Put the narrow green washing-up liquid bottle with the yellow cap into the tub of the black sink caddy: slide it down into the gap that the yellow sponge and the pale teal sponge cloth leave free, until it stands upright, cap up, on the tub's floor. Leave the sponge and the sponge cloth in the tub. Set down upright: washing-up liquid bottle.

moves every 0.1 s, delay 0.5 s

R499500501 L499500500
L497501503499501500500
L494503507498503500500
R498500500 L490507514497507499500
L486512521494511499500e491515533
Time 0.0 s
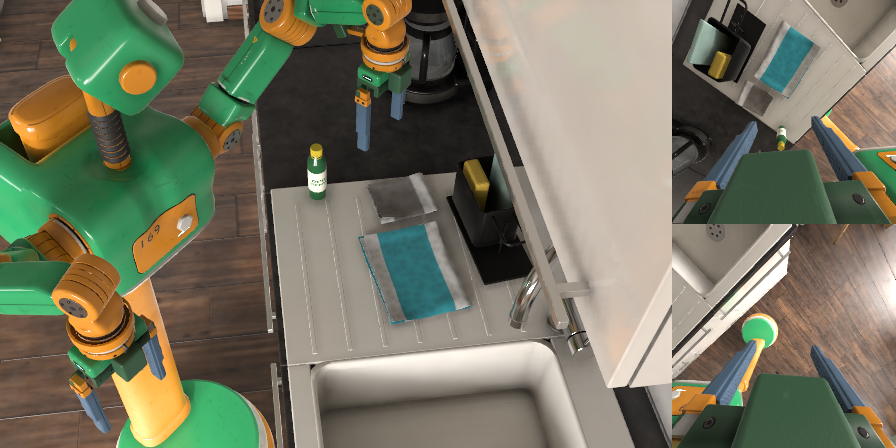C550 R431727372500600500439500421080e390692391 L511727491500600500439500421080e475691518

L482515526491514499500e486521540
L481517528490515499500e485528540
R499500501 L481517527490515498500e487534536
L482517525489515498500e487537531
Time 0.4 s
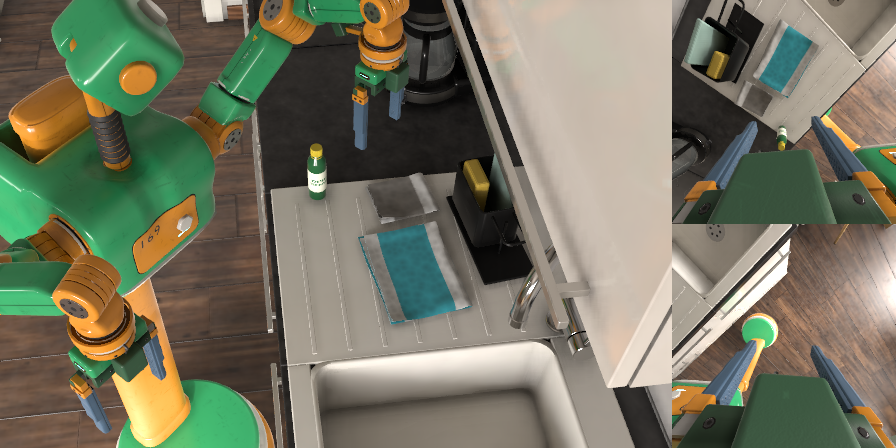C550 R431727372500600500439500421080e390692391 L510728493500600498436499423080e474692521

L484517522489514497500e483533525
L484517521489513496500e473525521
L482516522488513496500e466517517
L481515521487512496500e463512513
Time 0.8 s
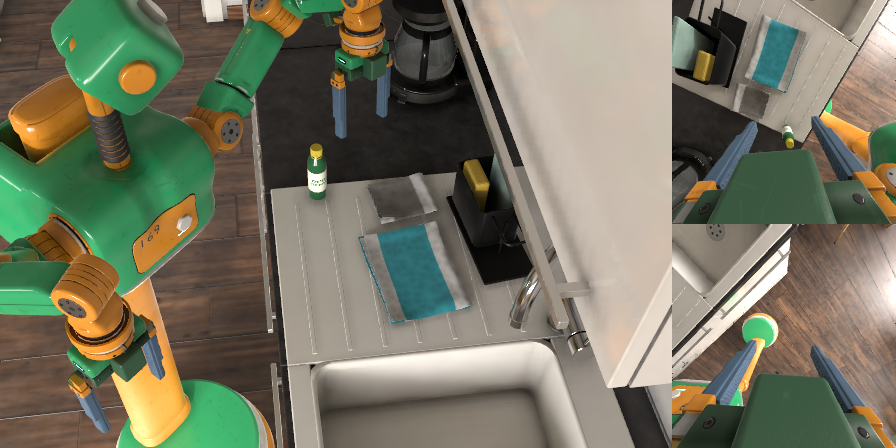C550 R431727372500600500439500421080e390692391 L503735504502599484422491438080e469702538

L483515521487511495500e466511509
L484515520486511494500e470512506
L485515519486510493500e475516504
L486516517486509493500
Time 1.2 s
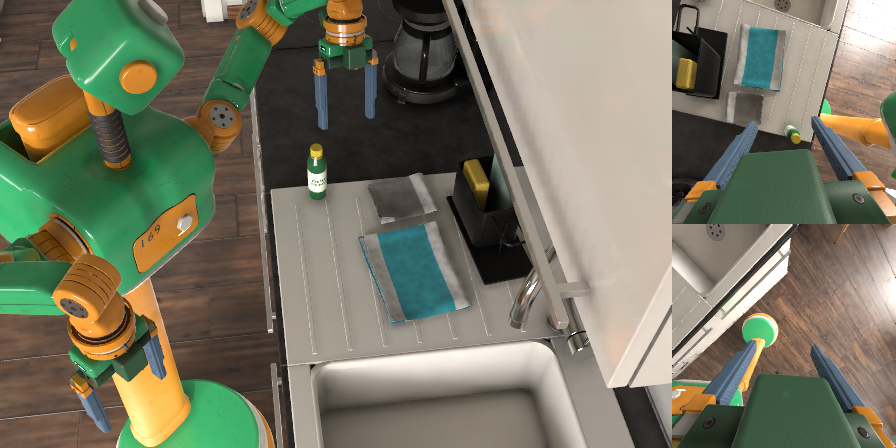C550 R431727372500600500439500421080e390692391 L497742513502594465411486458080e461716549

L486517515485508493482
L487517513485508493500
L489517510487507493500
L491516505489505494500
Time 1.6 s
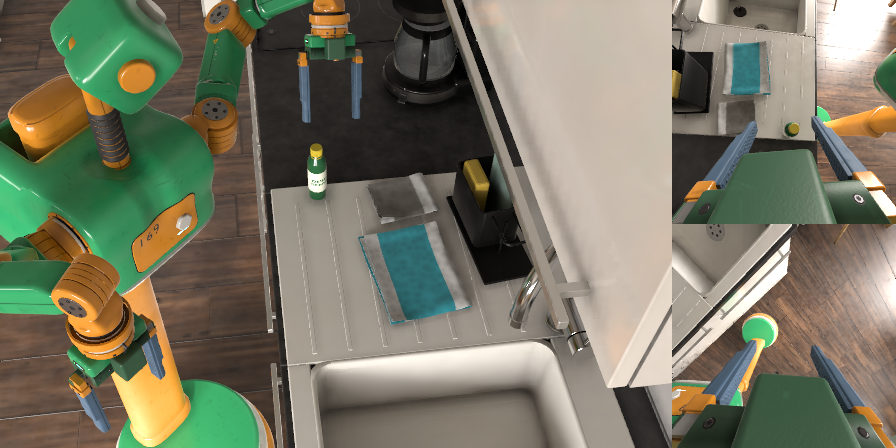C550 R431727372500600500439500421080e390692391 L491749522502583444404487476080e446722554

L494513501491504495500e495508499
L497508499495502497500e497500500
L498504499498501498500e498499500
hold
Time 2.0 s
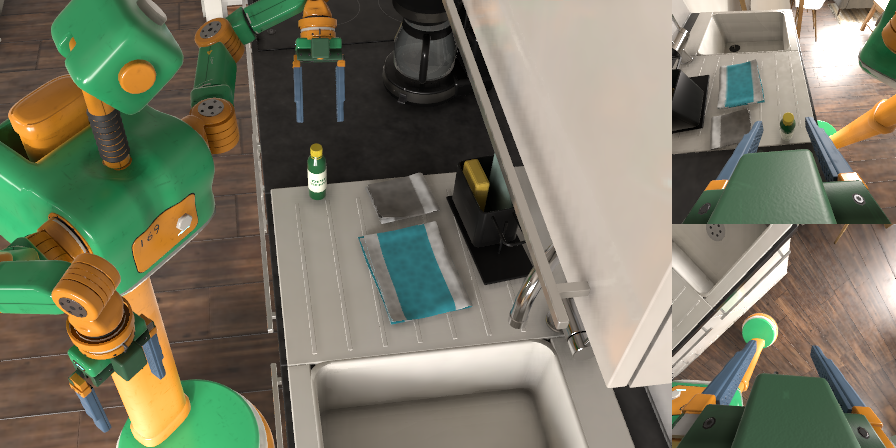C550 R431727372500600500439500421080e391692391 L486756528503567426401494491062e440732555

hold
L499500500
hold
hold
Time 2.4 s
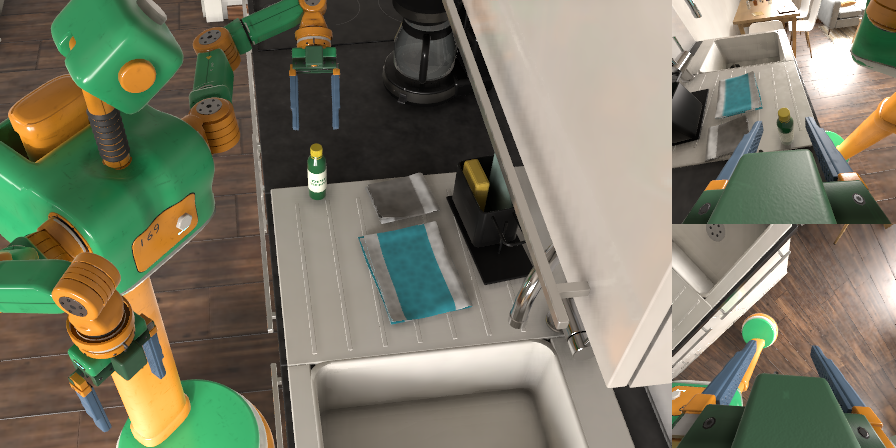C550 R431727372500600500439500421080e390692391 L484761528503557418400500496062e438737554

hold
L498500499
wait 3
L499501497
L499504493
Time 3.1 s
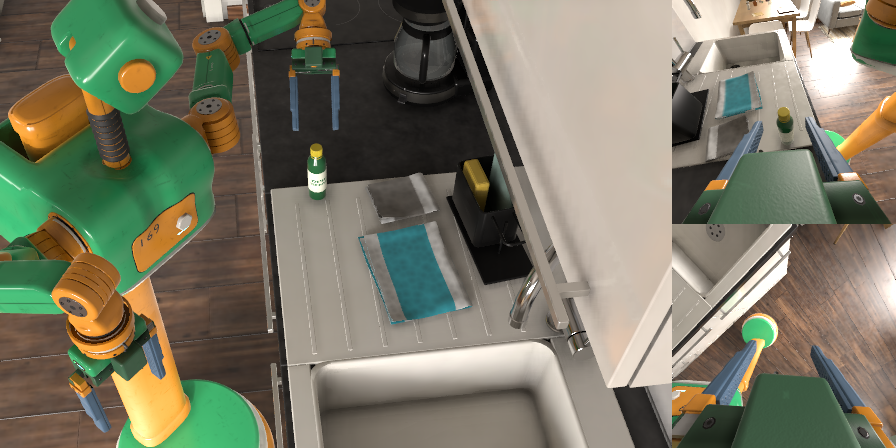C550 R431727372500600500439500421080e390692391 L484761528503558418400500496062e438737554

L500508488
L500511484500500500478
L500512482
L500511483
L500508488
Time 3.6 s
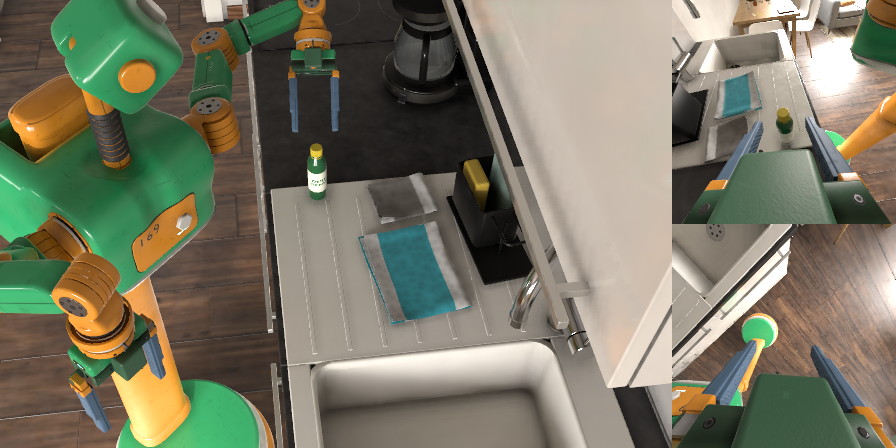C550 R431727372500600500439500421080e390692391 L484761527503558418400500496062e437737554

L500504493
L499502497
hold
hold
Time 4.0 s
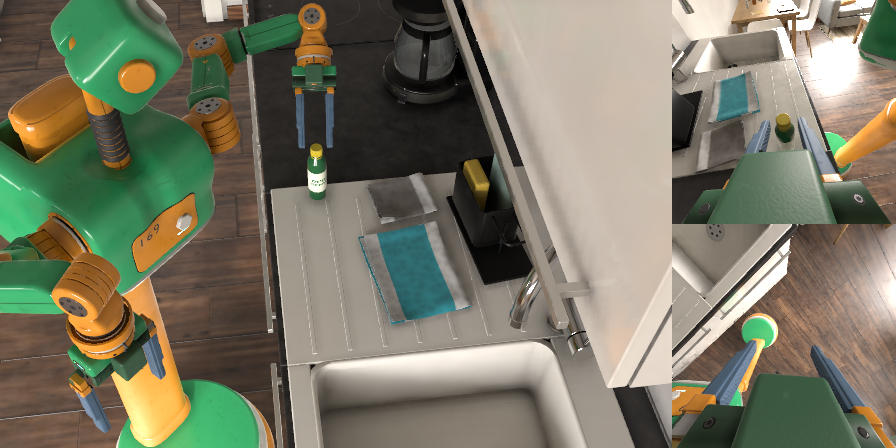C550 R431727372500600500439500421080e390692391 L484766520503558418400500496040e435740554

L499499500500500500460
hold
hold
hold
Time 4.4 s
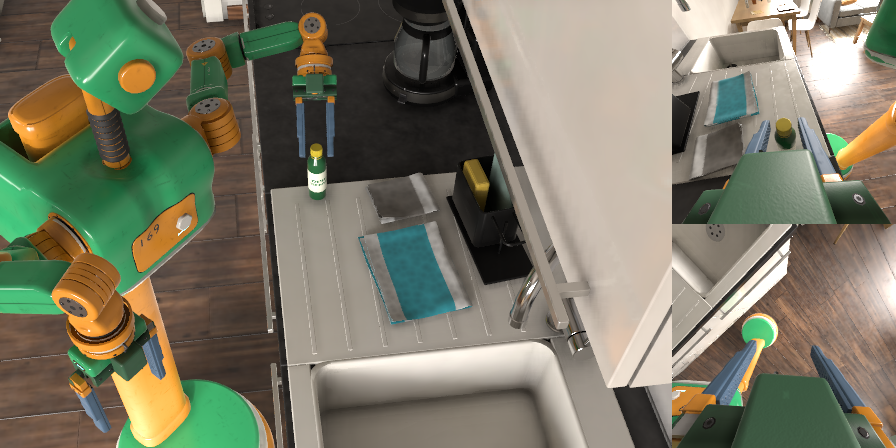C550 R431727372500600500439500421080e390692391 L484768518503558418400500496040e434742553

hold
hold
L499494500
L500487499
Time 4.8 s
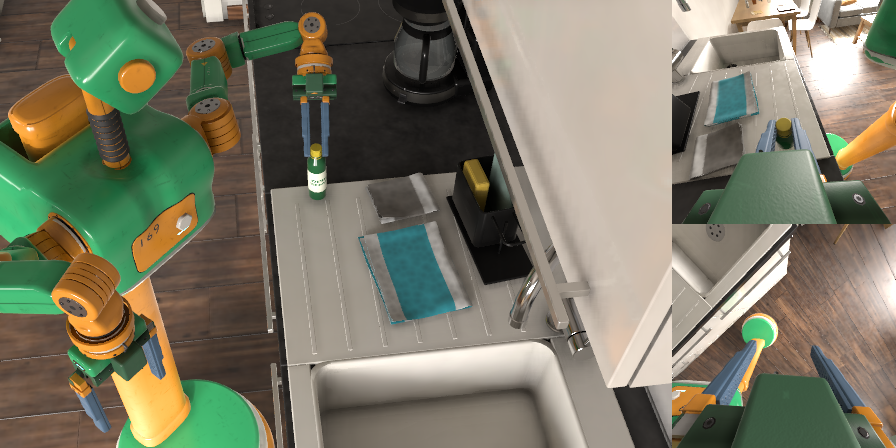C550 R431727372500600500439500421080e390692391 L484768518503558418400500496021e434742553

L504476497500498500500
L508468496499496499500
L512468495499494499500
L515473494498493500500
L513482495498494500500
L509490497499496499500
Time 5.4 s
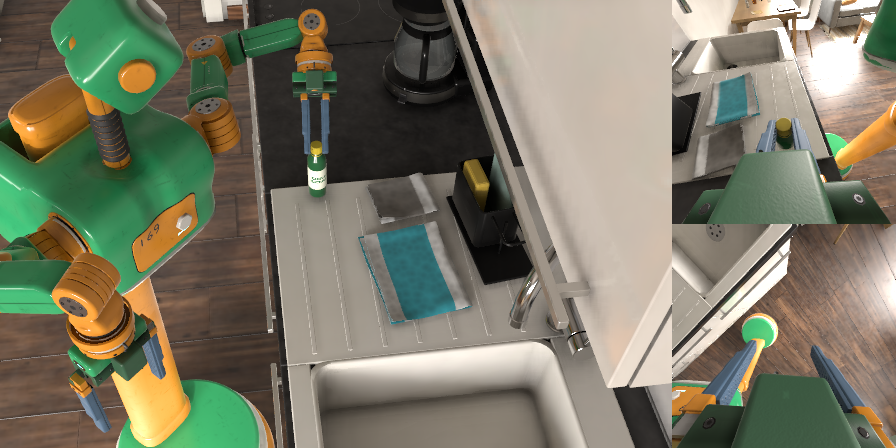C550 R431727372500600500439500421080e390692391 L485765518503558419400500496020e435740554

L504495498
L500498499500499500500
hold
hold
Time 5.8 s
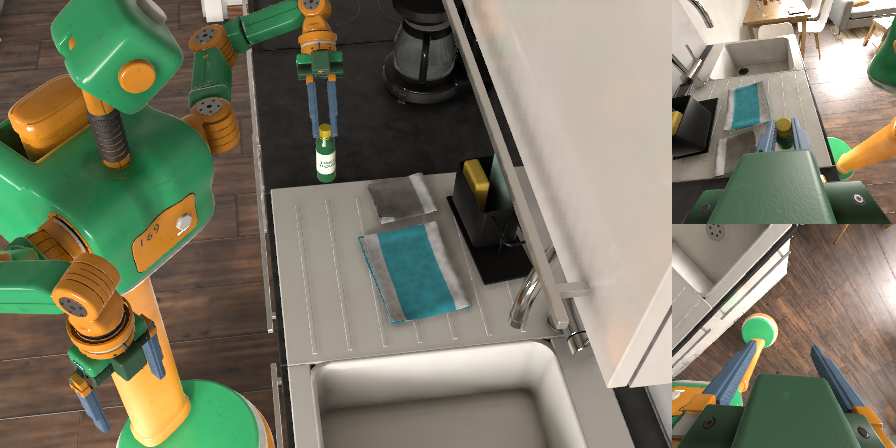C550 R431727372500600500439500421080e390692391 L490753516509558419401500489020e437735554

L503496498499498500500
L508493496500495500500
L517488494500491500500
L526484492500488499500e510498501
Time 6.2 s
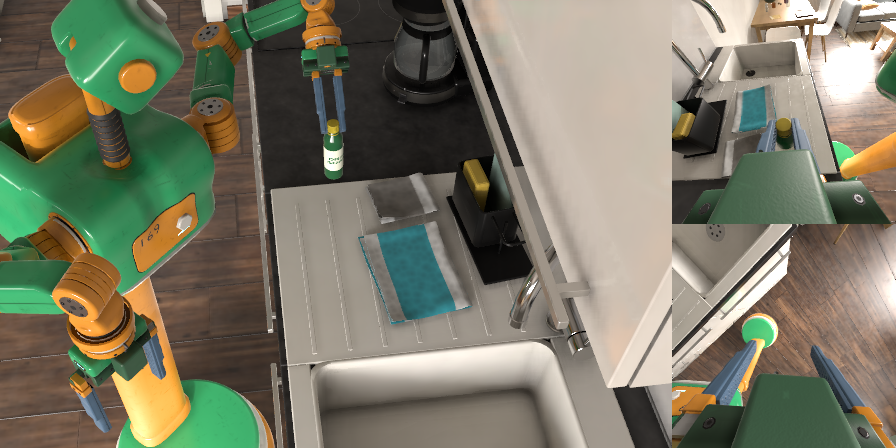C550 R431727372500600500439500421080e390692391 L492750515512558419401500485020e438734555

L534482489499484499500e514499499
L539481487499482499500e514494499
L541482486499481499500e515487499
L541484486499481499500
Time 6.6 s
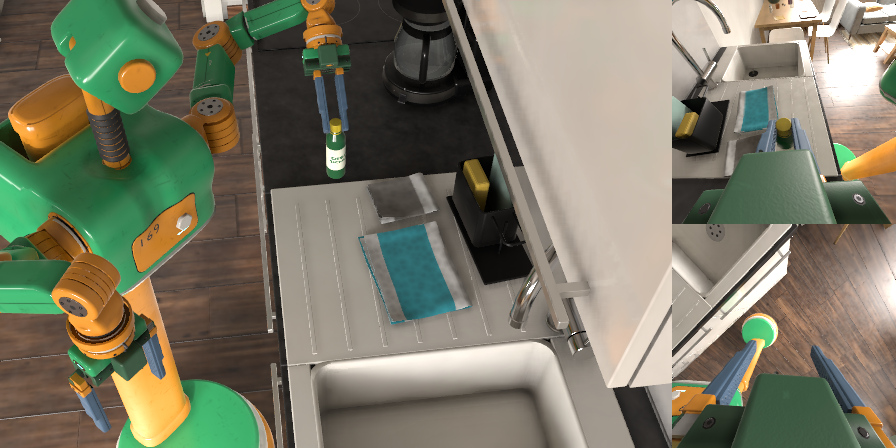C550 R431727372500600500439500421080e390692391 L494749515515558420402500482020e439734555

L542485486499481499500
L543486487499481499500
L545489487499481498500
L545491486499481498500
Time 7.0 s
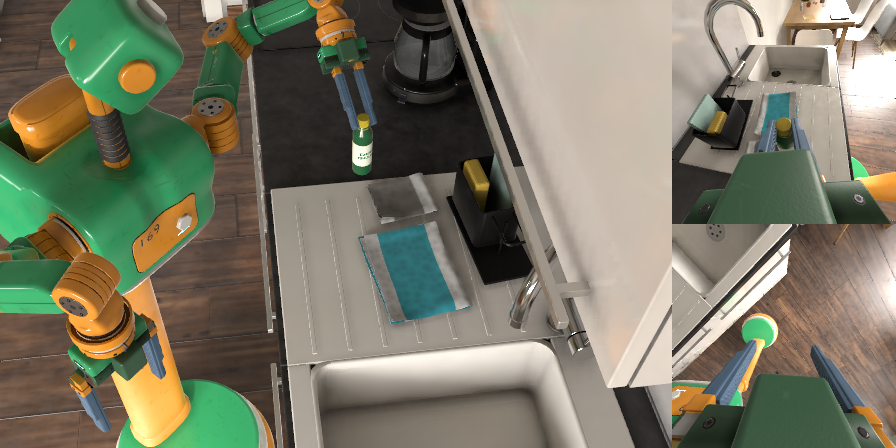C550 R431727372500600500439500421080e390692391 L508742510531558425408500461020e445731555

L545494486499480498500
L545497487499480498500
L543499486500482498500
L541501485500483498500
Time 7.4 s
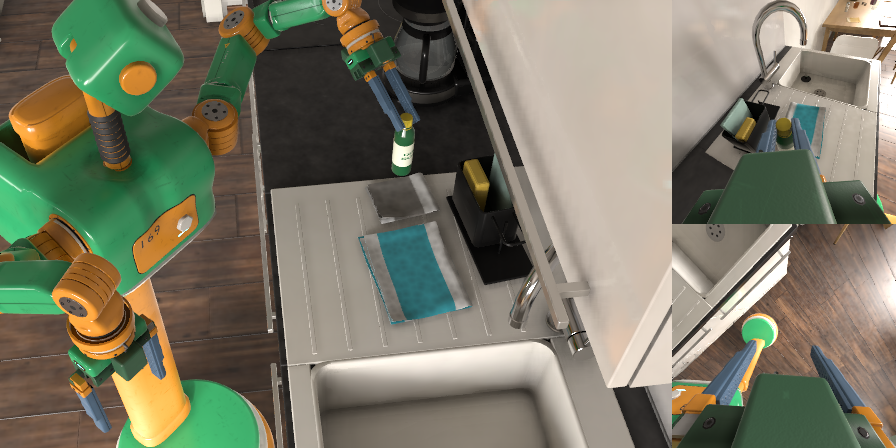C550 R431727372500600500439500421080e391692391 L527736504550559436421499438020e453725553

L535502489499485498500e546537470
L528503493498487499500e539538467
L518502495499490499500e525522474
L508501496500493499500e513510484
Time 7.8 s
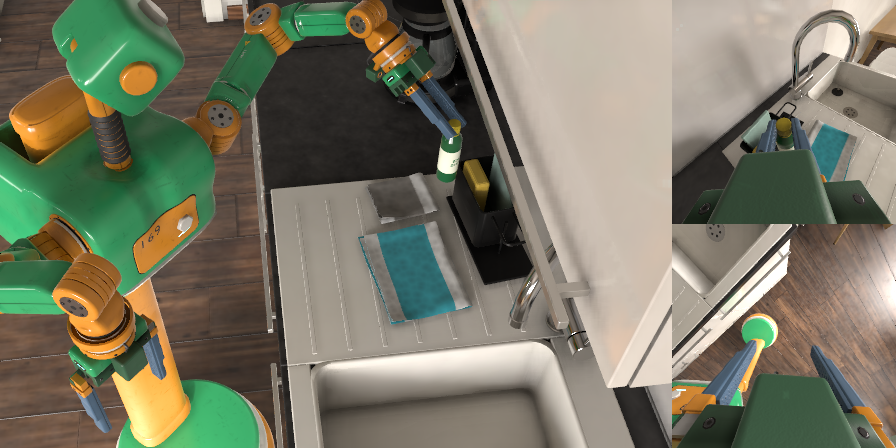C550 R431727372500600500439500421080e391692391 L547735499566558452441500419020e466721548

L502500499
hold
hold
hold
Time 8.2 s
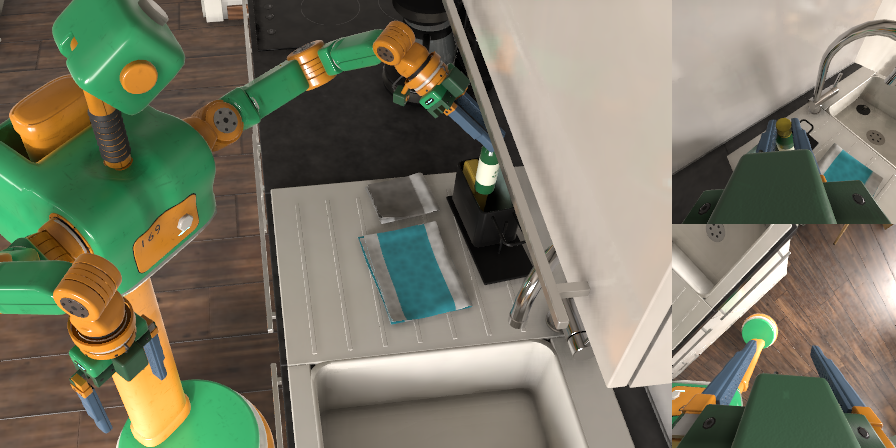C550 R431727372500600500439500421080e390692390 L562736494574558466459500409020e484733537

L497503500
L496508500
L496517501
L497526501
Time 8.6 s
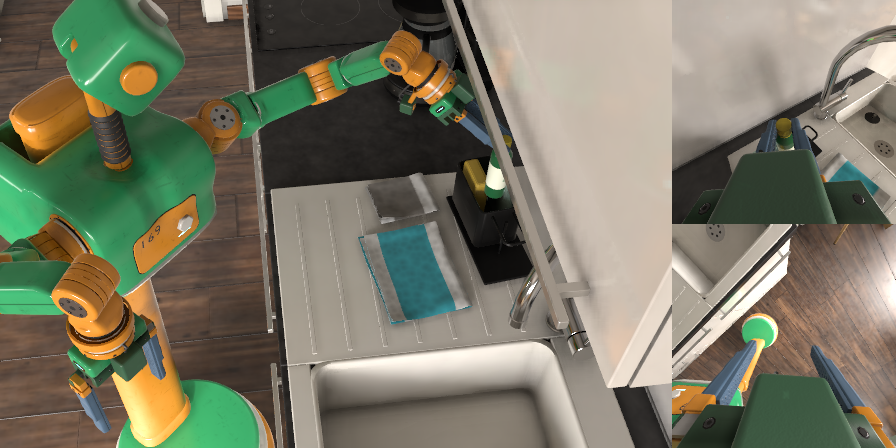C550 R431727372500600500439500421080e390692391 L565737493577557471465500407020e487735533

L497532500
L496535499
L496535500
L496532501
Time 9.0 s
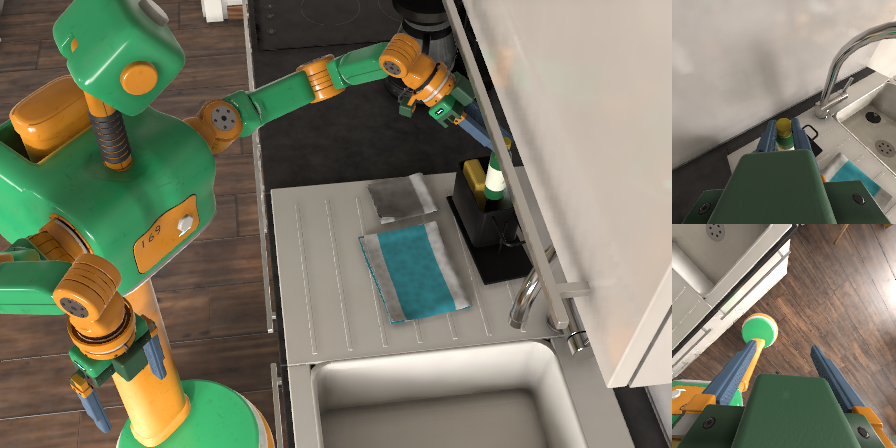C550 R431727372500600500439500421080e390692391 L565739493577557471465500406020e486735534

L497526500
L498519500
L498513500
L498508500
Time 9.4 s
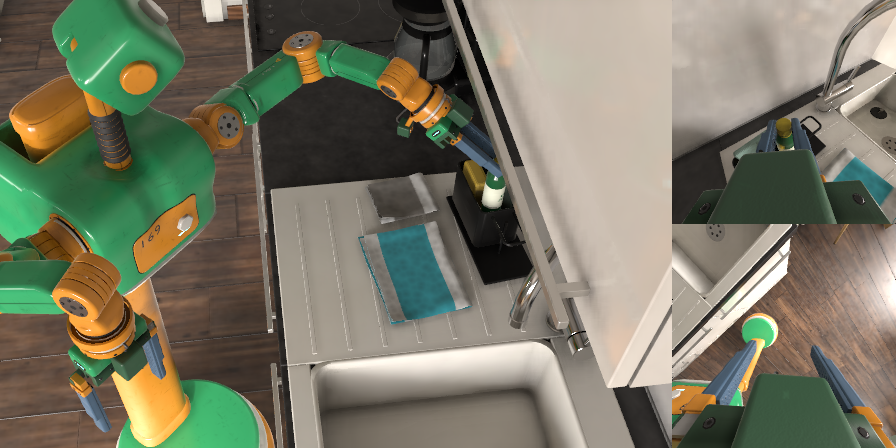C550 R431727372500600500439500421080e390692391 L565751493577557471465500406020e479727541

L497504500
hold
L498500500
hold
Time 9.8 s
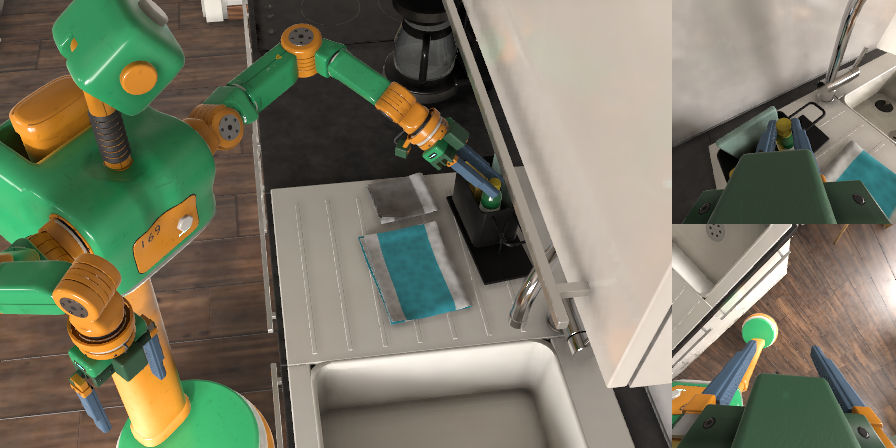C550 R431727372500600500439500421080e390692391 L565763492577557471464500407020e478726542

L499500500500500500515
hold
hold
hold
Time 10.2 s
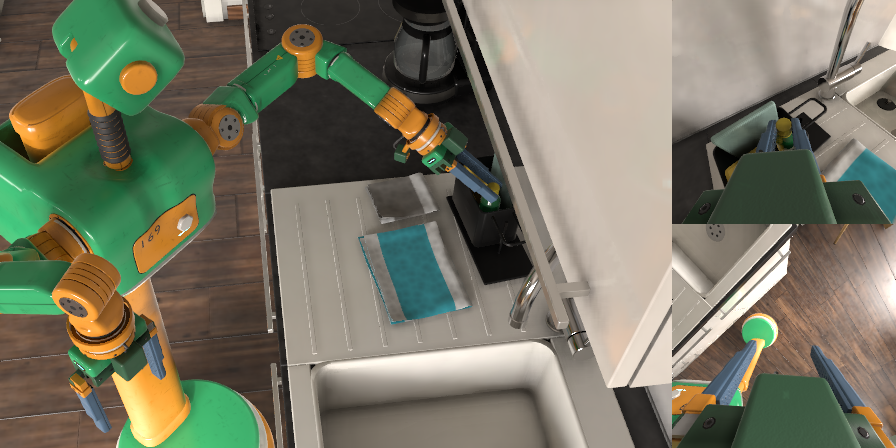C550 R431727372500600500439500421080e390692391 L564765493577557471465500406020e478726542

L497499500
L495495501
L492490502
L487482505
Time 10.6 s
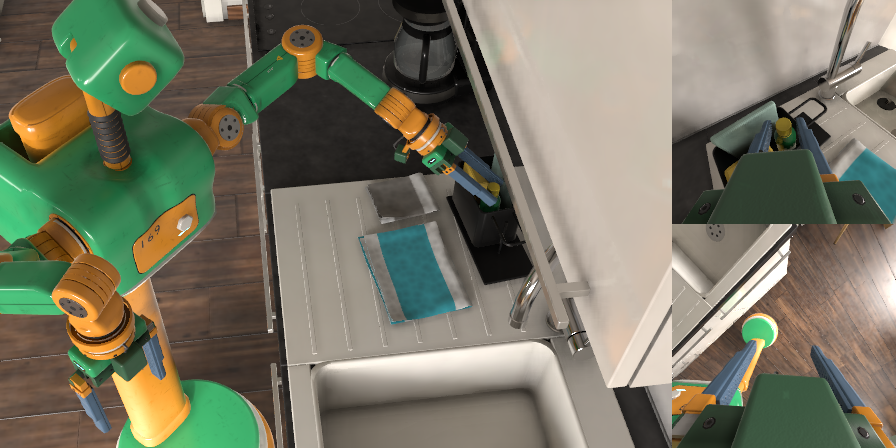C550 R431727372500600500439500421080e390692391 L564766492577557471464500407035e478726542

L482475507500500500540
L477469508500500500540
L475467509500500500532
L477471508
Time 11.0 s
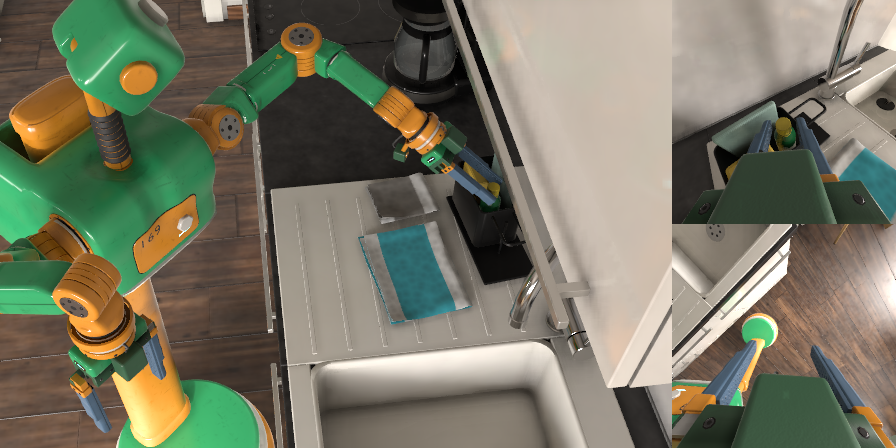C550 R431727372500600500439500421080e390692391 L564764493577557471465500406035e478725542

L481478506
L488485504
L493491503
L496495501
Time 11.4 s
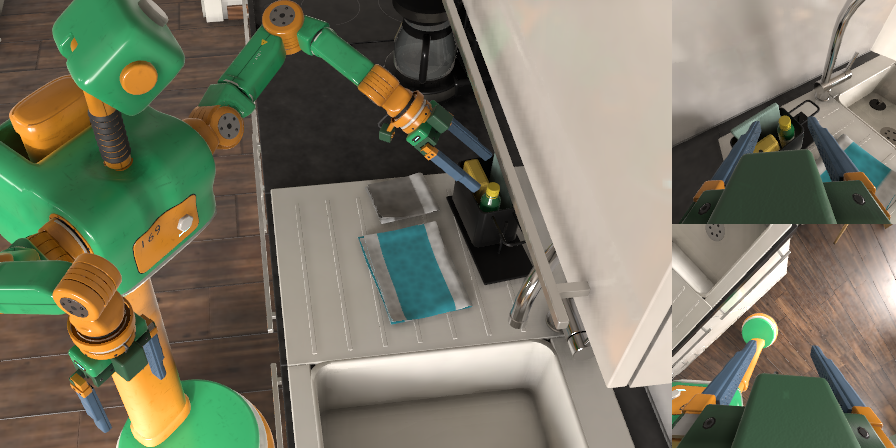C550 R431727372500600500439500421080e390692391 L556753496577557471465500406079e471715544

hold
hold
hold
hold
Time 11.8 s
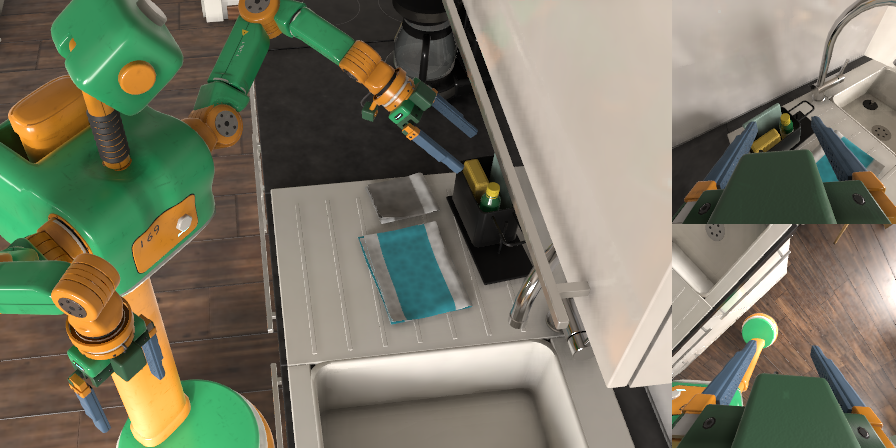C550 R431727372500600500439500421080e390692391 L549745498577557471465500406080e462708546

hold
hold
hold
hold
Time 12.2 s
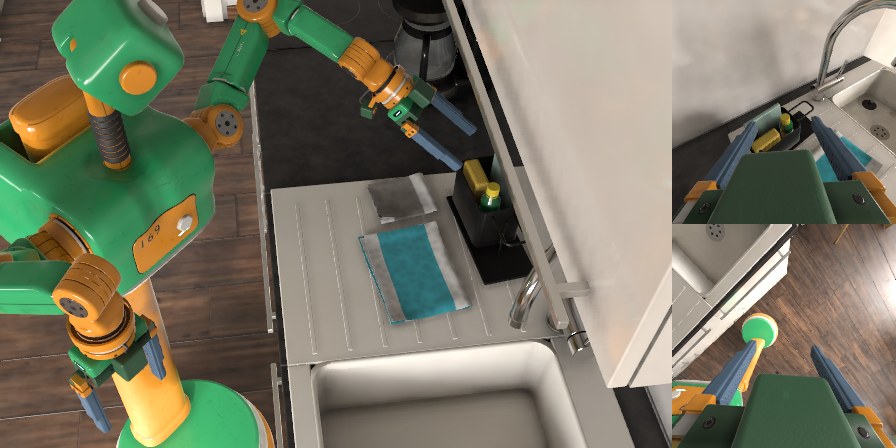C550 R431727372500600500439500421080e390692391 L549744499577557471465500406080e461708546

hold
hold
hold
hold
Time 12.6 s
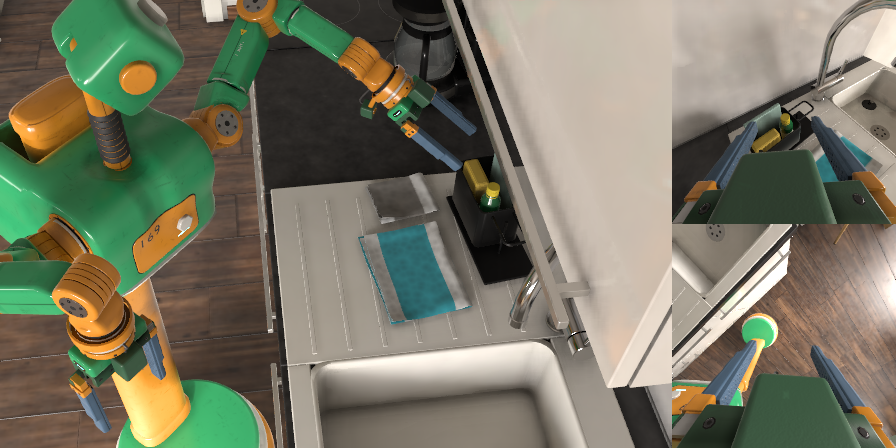C550 R431727372500600500439500421080e390692391 L549744499577557471465500406080e461708546

hold
hold
hold
hold
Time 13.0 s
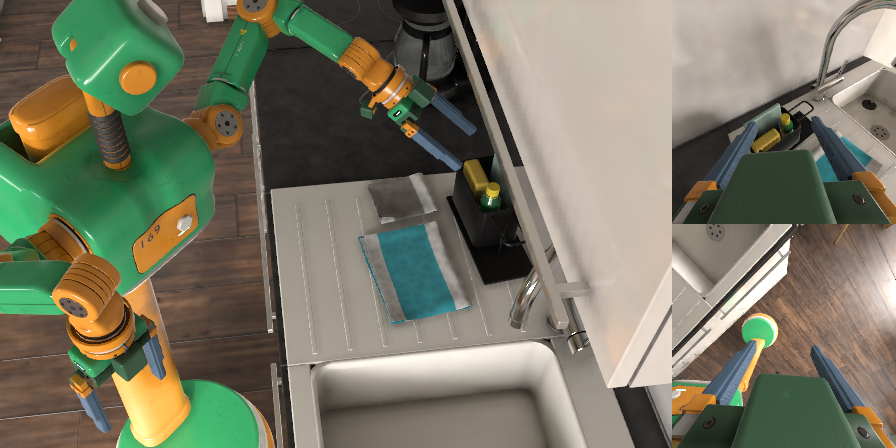C550 R431727372500600500439500421080e390692391 L549744499577557471465500406080e461708546

done
